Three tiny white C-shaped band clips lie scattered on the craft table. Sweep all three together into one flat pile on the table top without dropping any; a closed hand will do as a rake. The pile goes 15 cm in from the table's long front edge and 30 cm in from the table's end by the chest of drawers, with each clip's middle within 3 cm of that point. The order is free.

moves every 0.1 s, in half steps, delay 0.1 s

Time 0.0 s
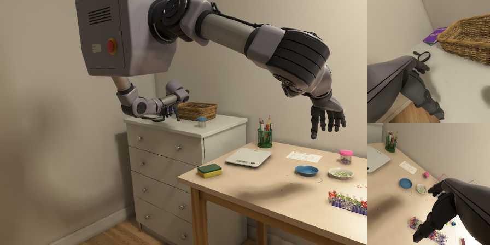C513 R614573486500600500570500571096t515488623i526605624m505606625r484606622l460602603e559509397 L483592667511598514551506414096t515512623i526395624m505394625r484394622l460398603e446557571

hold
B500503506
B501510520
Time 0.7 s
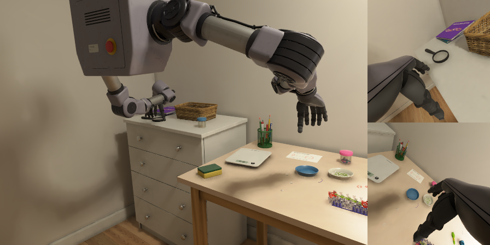C513 R606573517500600500559500581096t515488623i526605624m505606625r484606622l460602603e564509420 L451592676509598515563506422096t515512623i526395624m505394625r484394622l460398603e428557575

B502526553
B502519538
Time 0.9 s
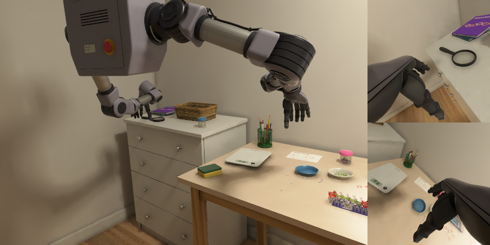C513 R599573533500600500552500585096t515488623i526605624m505606625r484606622l460602603e566509434 L432592679508598516569506428096t515512623i526395624m505394625r484394622l460398603e417557577

B501509519
hold
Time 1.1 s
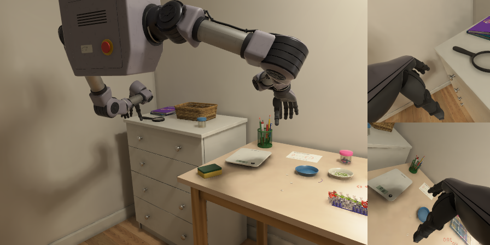C513 R596573540500600500549500587096t515488623i526605624m505606625r484606622l460602603e566509440 L423592680507598516571506430096t515512623i526395624m505394625r484394622l460398603e412557577

hold
hold
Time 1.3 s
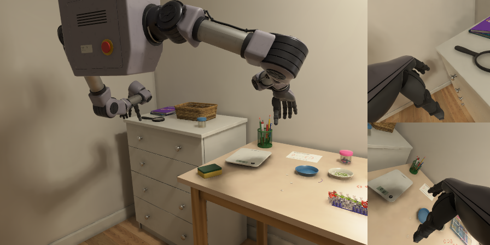C513 R597573539500600500549500587096t515488623i526605624m505606625r484606622l460602603e566509439 L424592680507598516571506430096t515512623i526395624m505394625r484394622l460398603e412557577

hold
hold
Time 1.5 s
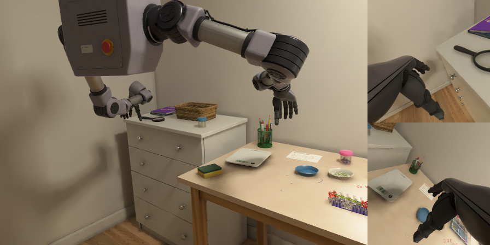C513 R597573539500600500549500587096t515488623i526605624m505606625r484606622l460602603e566509439 L424592680507598516571506430096t515512623i526395624m505394625r484394622l460398603e413557577

hold
R518502499503508497500t500502501i500498501m500497500r500497500l500498501
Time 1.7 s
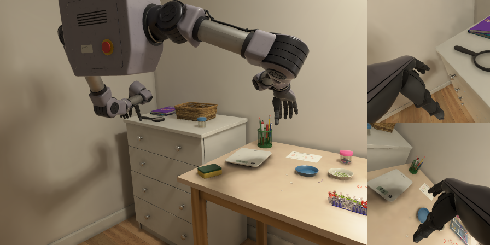C513 R597573539500600500549500587096t515488623i526605624m505606625r484606622l460602603e566509439 L424592680507598516571506430096t515512623i526395624m505394625r484394622l460398603e413557577

R538506497506518497500t500506501i499494501m500494500r501494500l501496502
R556510493510528496500t500509501i499491501m500491500r501491500l501494503
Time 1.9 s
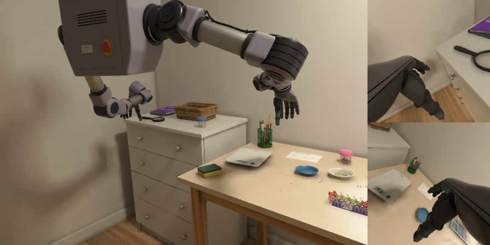C513 R600574539501600502554498584096t515491624i526602625m505603625r484603622l461600604e565512439 L424592680507598516571506430096t515512623i526395624m505394625r484394622l460398603e413557577

R566514489512534495500t500510501i499490500m500490500r501490500l501494503
R566518486510536493500t500510500i499491500m500489500r501490500l501494503
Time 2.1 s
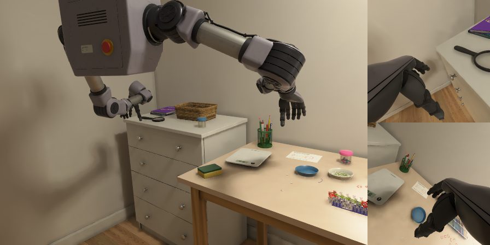C513 R605575538502600505561495579087t515496624i525597626m505598625r485598622l461597606e564514439 L424592680507598516571506430096t515512623i526395624m505394625r484394622l460398603e413557577

R563522486510536493500t500510500i499491500m500489500r501490500l502493503
R557528486510536496500t500511500i499490500m500489500r501490500l502492502
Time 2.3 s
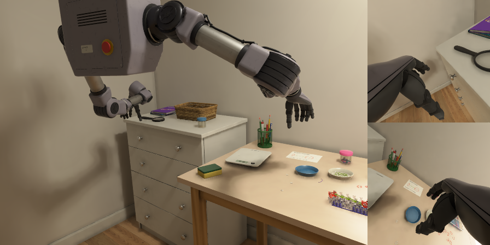C513 R614577536506599509573490567071t515504625i524589626m505589625r485590622l463592608e560523441 L424592680507598516571506430096t515512623i526395624m505394625r484394622l460398603e413557577

R555532483510536496500t500511500i499489500m500490500r501489500l502491501
R549538482509538498500t500511500i499489500m500490500r501489500l502490500
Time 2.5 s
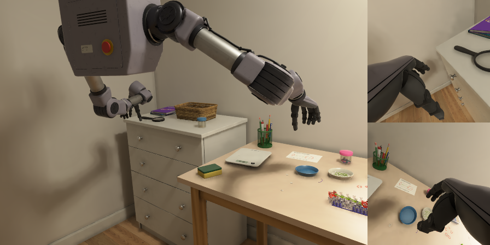C513 R618580535507599511579488560061t515509625i524584626m505584625r486585622l464587609e558526442 L424592680507598516571506430096t515512623i526395624m505394625r484394622l460398603e413557577

R543542482509538498500t500510500i499490500m500489500r501489500l502491500
R536548486510538499500t500509500i499490500m500489500r501490500l502491500
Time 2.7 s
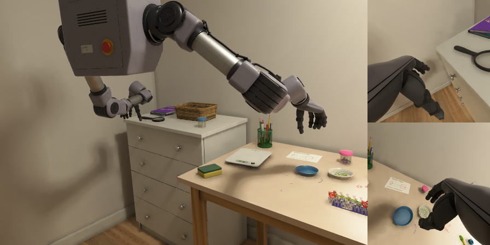C513 R623584533509599513587486548047t515516625i523577626m505578625r486578622l465580609e555532444 L424592680507598516571506430096t515512623i526395624m505394625r484394622l460398603e413557577

R529554487508538500500t500509500i499489500m500489500r501490500l502490500
R519560491507538502500t500510500i499489500m500489500r501489500l502490500
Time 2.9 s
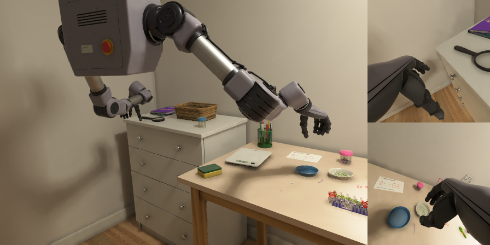C513 R627589532511598515592484535035t515521625i523571626m505571625r487571622l466574609e552538448 L424592680507598516571506430096t515512623i526395624m505394625r484394622l460398603e413557577

R510566496507538502500t500511500i499493500m500489500r501489500l502490500
R498574507506538503500t500510500i499494500m500495500r500495500l502490500
